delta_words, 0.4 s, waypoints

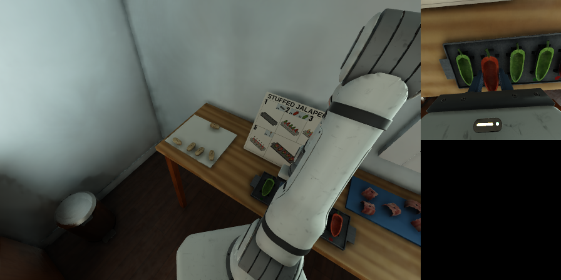R 304 688 337, 0 100 0, 83 0 -56, 34. Base. Head -9 48. Camera 1568, 0 75 66, 100 0 0

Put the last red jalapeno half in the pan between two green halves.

R down 11 tipaway 0 close 4 B500500500
